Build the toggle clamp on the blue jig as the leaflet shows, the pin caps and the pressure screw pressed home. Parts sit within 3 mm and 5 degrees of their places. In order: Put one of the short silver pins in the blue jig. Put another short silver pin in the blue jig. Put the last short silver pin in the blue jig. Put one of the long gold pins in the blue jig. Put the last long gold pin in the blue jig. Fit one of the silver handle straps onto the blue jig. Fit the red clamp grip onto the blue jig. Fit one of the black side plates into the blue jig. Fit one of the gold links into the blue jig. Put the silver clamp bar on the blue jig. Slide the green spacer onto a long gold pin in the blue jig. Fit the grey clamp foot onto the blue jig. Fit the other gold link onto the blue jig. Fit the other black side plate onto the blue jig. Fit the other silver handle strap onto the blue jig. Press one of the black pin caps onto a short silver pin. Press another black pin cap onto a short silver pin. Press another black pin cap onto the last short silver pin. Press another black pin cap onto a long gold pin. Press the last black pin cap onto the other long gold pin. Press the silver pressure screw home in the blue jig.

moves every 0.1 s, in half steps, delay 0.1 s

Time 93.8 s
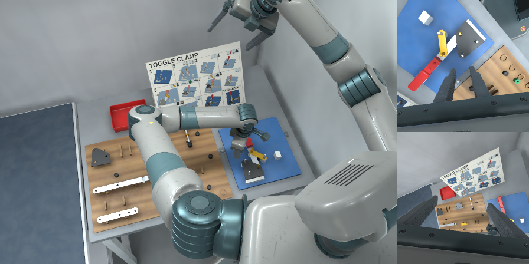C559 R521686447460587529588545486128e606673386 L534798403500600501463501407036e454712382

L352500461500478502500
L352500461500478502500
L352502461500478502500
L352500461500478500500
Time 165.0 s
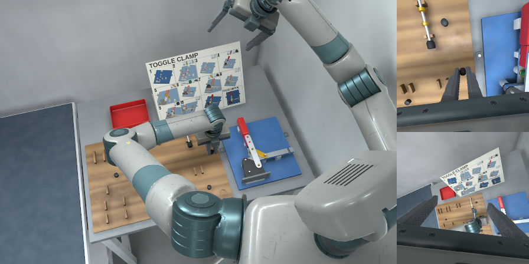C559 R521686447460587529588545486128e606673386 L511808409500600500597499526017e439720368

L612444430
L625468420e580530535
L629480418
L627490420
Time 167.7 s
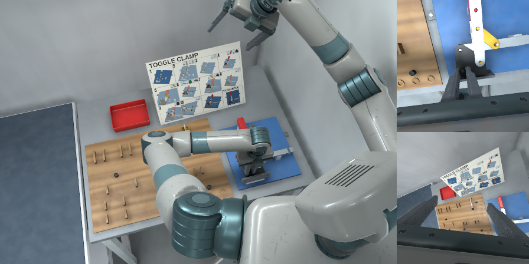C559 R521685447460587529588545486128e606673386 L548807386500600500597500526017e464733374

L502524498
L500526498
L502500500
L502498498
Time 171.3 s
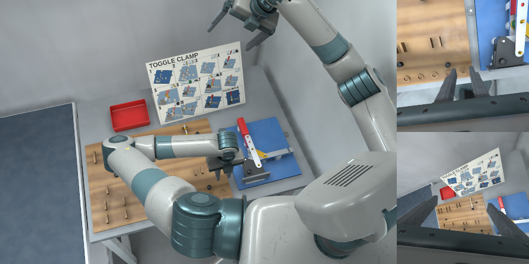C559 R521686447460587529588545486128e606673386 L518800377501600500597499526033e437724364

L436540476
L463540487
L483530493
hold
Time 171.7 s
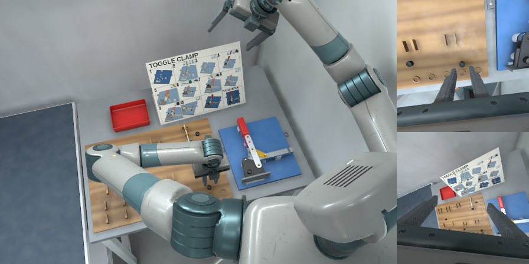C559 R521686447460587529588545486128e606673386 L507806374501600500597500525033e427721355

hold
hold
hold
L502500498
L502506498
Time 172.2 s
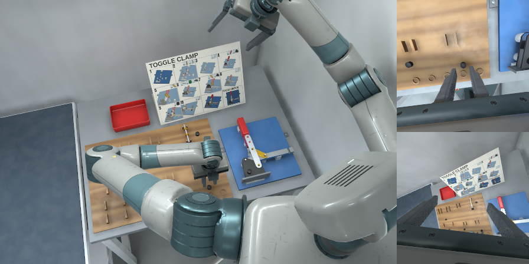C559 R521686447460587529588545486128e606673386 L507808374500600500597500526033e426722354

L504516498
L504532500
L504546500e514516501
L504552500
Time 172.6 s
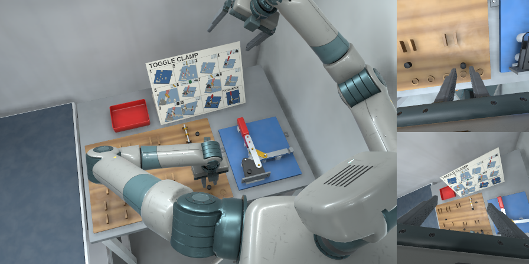C559 R521686447460587529588545486128e606673386 L507810374500600500597500526033e427723354

L502550500
L502540500
L502530498
L502518496
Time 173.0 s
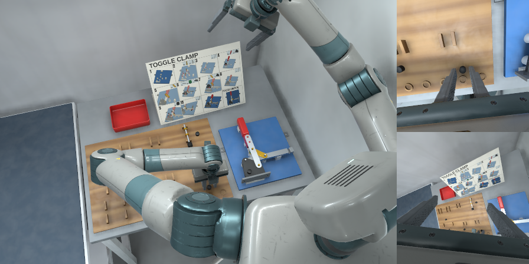C559 R521686447460587529588545486128e606673386 L507818374500600499597500526033e429726354

hold
L502502498
L502500500500500502468
hold
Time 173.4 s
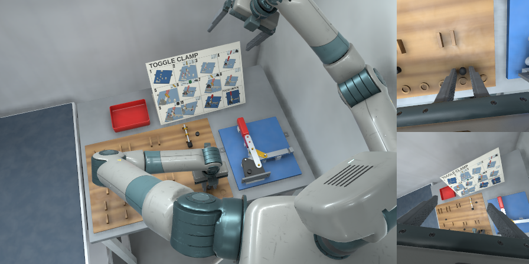C559 R521686447460587529588545486128e606673386 L507821374500600500597500526033e429727353

hold
hold
L500496498
L500486498
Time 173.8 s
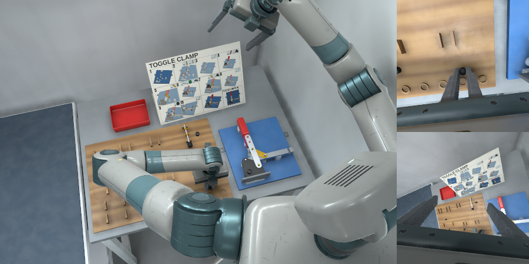C559 R521686447460587529588545486128e606673386 L507821374499600499597501526017e430727353

L502472498
L502444498
L506418499500502500500
L523402512500512500500
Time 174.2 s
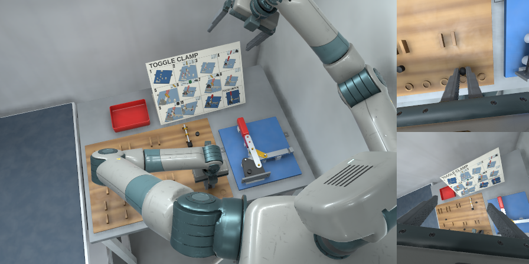C559 R521686447460587529588545486128e606673386 L507816374500600500597500525017e429726354

L542400524500524500500e521464554
L562418539500538500500
L575442547500546500500
L583466553500550500500
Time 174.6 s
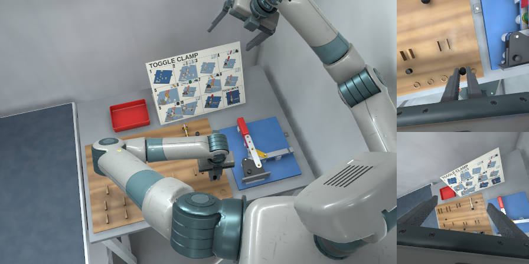C559 R521686447460587529588545486128e606673386 L513802378500600500599500512017e431721360

L585478554500550500500
L587486554500550500500
L587488554500550500500
L587492554502552500500
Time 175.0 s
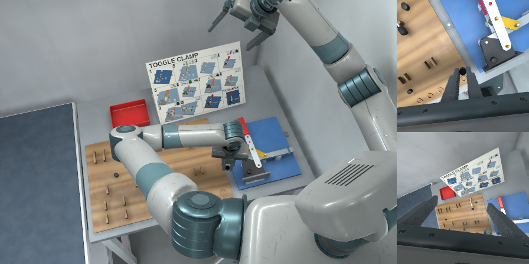C559 R521686447460587529588545486128e606673386 L526799387500600499599500485017e442720371

L585494554502550500500
L581498551502548500500
L570504546502542500500
L553516531500530500500
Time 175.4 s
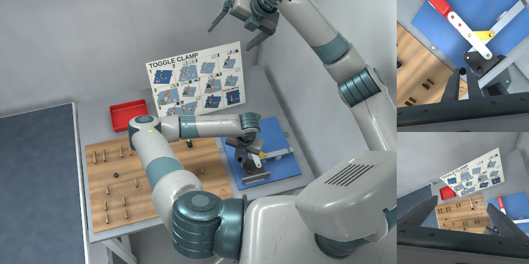C559 R521686447460587529588545486128e606673386 L539798395500600500592500460017e456720379

L534526519500520500500
L517526509
L508520503e510502503
L504514500
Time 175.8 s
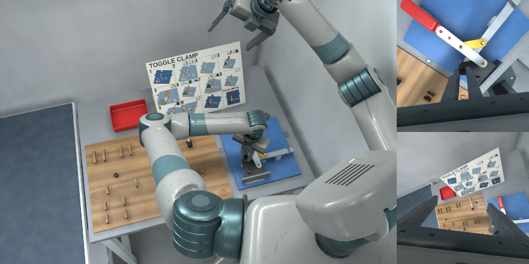C559 R521686447460587529588545486128e606673386 L545802399499600500586500450017e463720382

L502508498502500500500
L502506498
hold
hold
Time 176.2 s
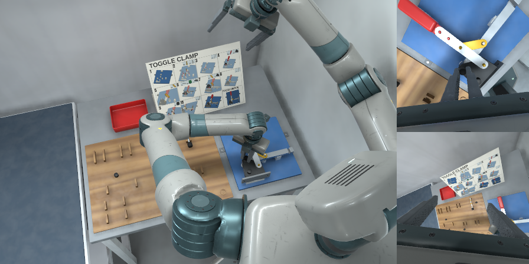C559 R521686447460587529588545486128e606673386 L545804399500600500586500449017e463720382

L502498498
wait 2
L502498498
L500502496
L500506496
L500510496
L500512498
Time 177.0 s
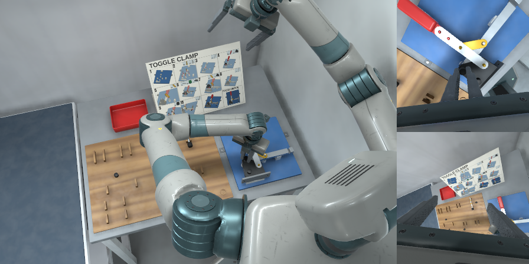C559 R521686447460587529588545486128e606673386 L545805399500600500586500449017e463721382

L502512498
L502514498
L502514498
L502514498
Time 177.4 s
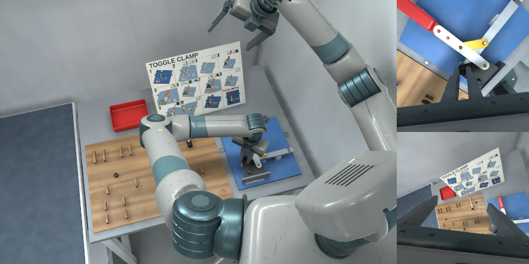C559 R521686447460587529588545486128e606673386 L544806399500600500586500450017e464722381

L502518498
L500522498
L500526498
L500526498
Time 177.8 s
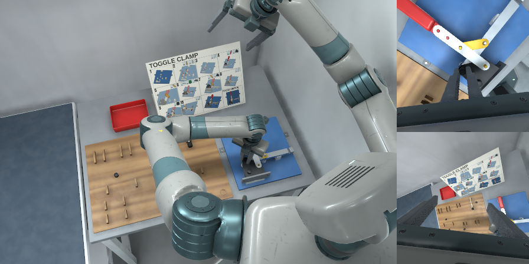C559 R521685447460587529588545486128e606673386 L545807399500600500586500450017e464722381

L502500500
L502498498
hold
hold
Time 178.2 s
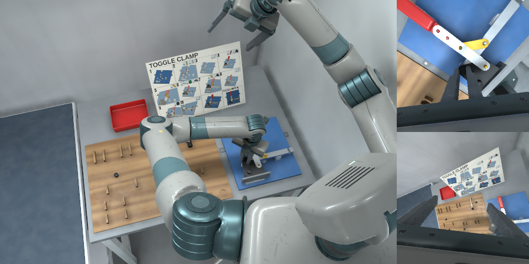C559 R521686447460587529588545486128e606673386 L545807399500600500586500449017e464722381

hold
hold
L502494498
L502492498
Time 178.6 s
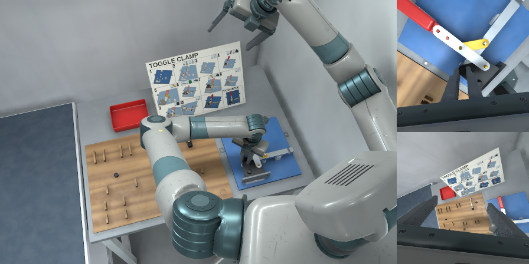C559 R521686447460587529588545486128e606673386 L545807399500600500586500450017e464722381

hold
hold
hold
L502498496
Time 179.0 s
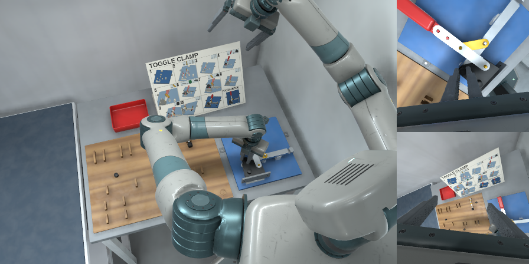C559 R521686447460587529588545486128e606673386 L545807399500600500586500450017e464722381

hold
hold
hold
L502498498
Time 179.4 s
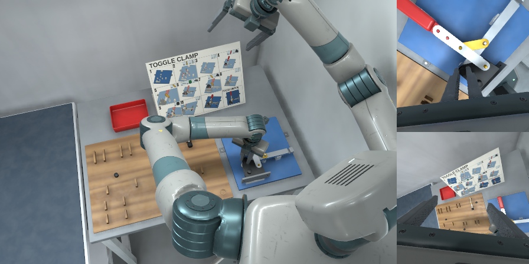C559 R521686447460587529588545486128e606673386 L545807399500600501586500450017e464722381

L502498498500500500500
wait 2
L502498498500500500510
L502498498500500500508
hold
L500490498
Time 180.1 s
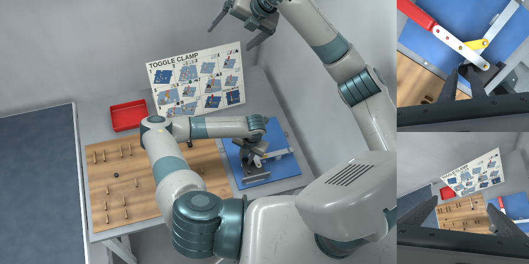C559 R521686447460587529588545486128e606673386 L545807399500600501586500450025e464722381

L498476498
L489462507498506500500
L474452518498512500507
L451454535500522500500
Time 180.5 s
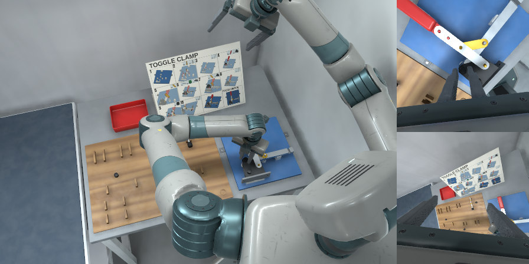C559 R521686447460587529588545486128e606673386 L544805399500600500586500449025e463721381

L430464551500532500500
L412478566500540500500
L398490576500546500500
L391498582500548500500
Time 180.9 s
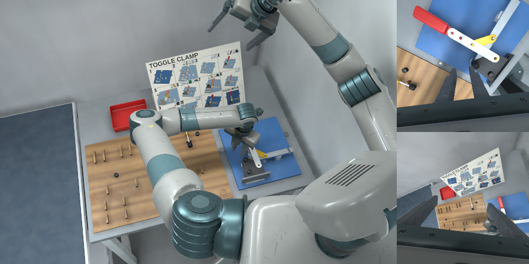C559 R521686447460587529588545486128e606673386 L535799406500600500578500437032e455715382

L389502582500550500500e449456493
L389502584500550500500
L389502584502550502500
L391504582502550502500
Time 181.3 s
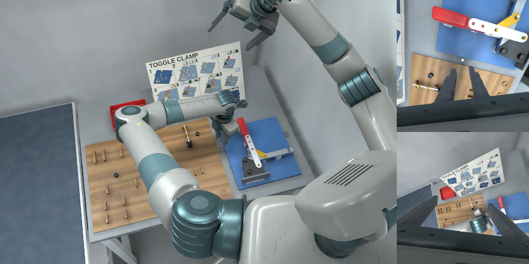C559 R521686447460587529588545486128e606673386 L518799420500600499558499419032e446708380

L393510580502548502500
L406518569502542500500
L423528555502534500500
L447536539502524500500
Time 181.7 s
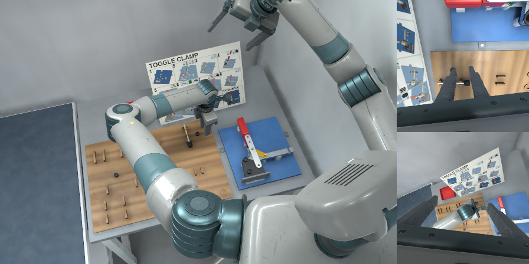C559 R521686447460587529588545486128e606673386 L501801432500600500536500407032e442704379

L472538521
L489530507
hold
L500506498
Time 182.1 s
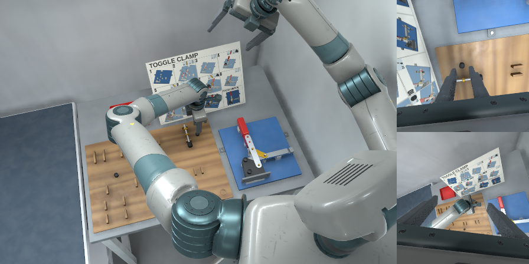C559 R521686447460587529588545486128e606673386 L495807438500600500526500403032e442706379

hold
hold
hold
L504498498
L504504498
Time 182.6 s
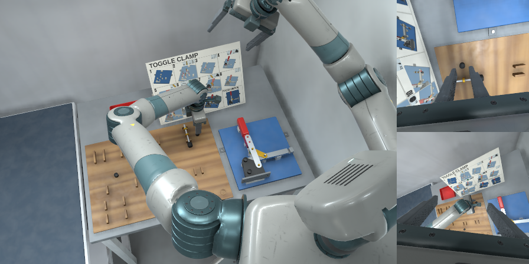C559 R521686447460587529588545486128e606673386 L494808438500600500526500403032e443707378

L502514498
L502532500
L502546500
L502552500e531526507
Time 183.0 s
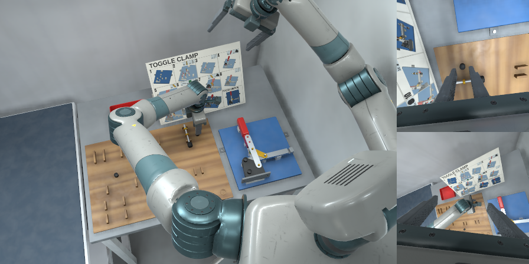C559 R521686447460587529588545486128e606673386 L495811438500600500526500403032e443708378

L502548500
L502538500
L502530498
hold
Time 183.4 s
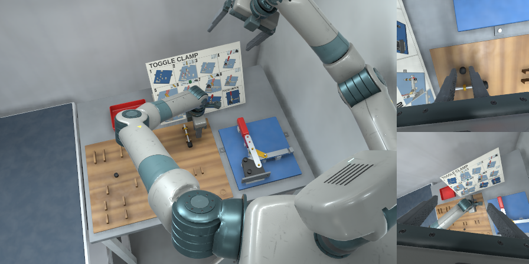C559 R521686447460587529588545486128e606673386 L495819438500600500526500403032e447711379

hold
L502502498
L502498498500502500468
L502498498
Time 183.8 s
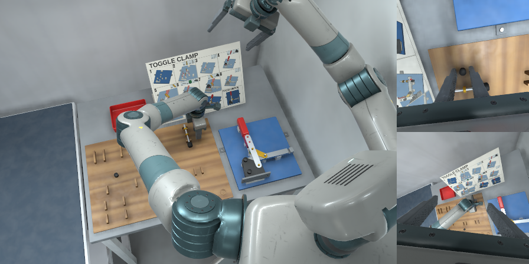C559 R521686447460587529588545486128e606673386 L495821438500600500526500403031e448713379

hold
hold
L502494498
L502486498
L502470498
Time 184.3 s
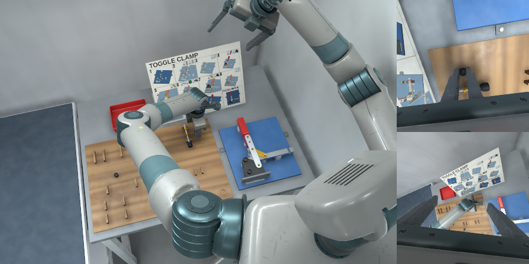C559 R521686447460587529588545486128e606673386 L495821438500600500525500403017e448713379

L502442498
L508414495
L531398483
L560396470
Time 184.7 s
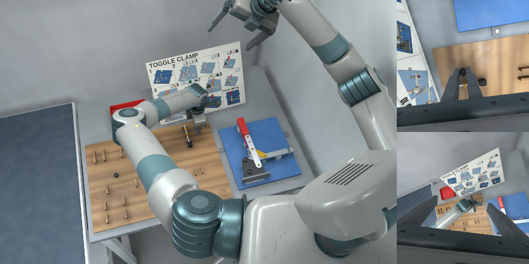C559 R521686447460587529588545486128e606673386 L495812438500600501525501403017e445709379

L590420454e514472523
L616444445
L629470438
L637482435
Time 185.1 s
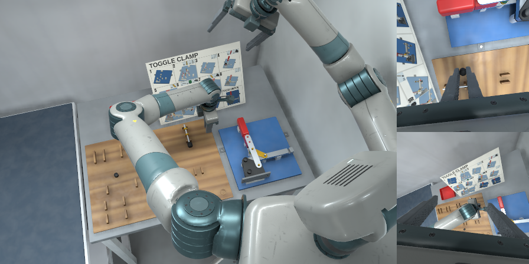C559 R521686447460587529588545486128e606673386 L509800432500600501525501403017e445704381

L638490433
L638492433
L638492433e589522530
L638492433e595520529
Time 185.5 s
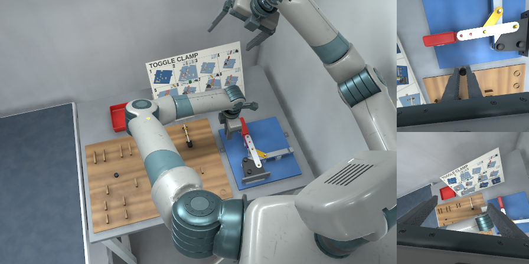C559 R521686447460587529588545486128e606673386 L530799422500600500525500403017e455707385

L638492433
L637494433
L631498436
L621502441
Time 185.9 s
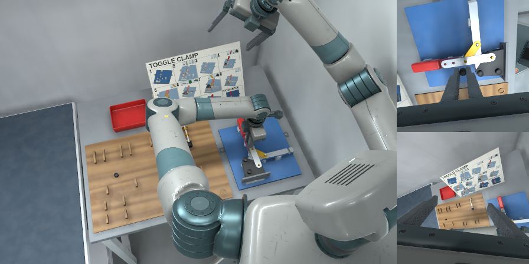C559 R521686447460587529588545486128e606673386 L551798412500600500525500403017e469711389

L592516455
L562526470
L533528483
L515522491
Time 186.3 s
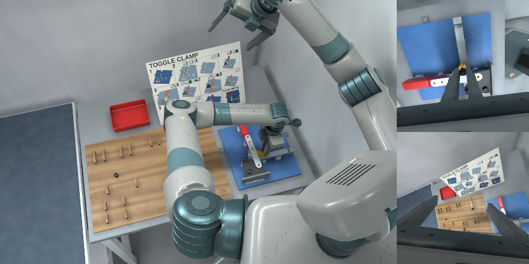C559 R521686447460587529588545486128e606673386 L565801405500600500525500403017e482715390

L506514495
L502510498
hold
hold
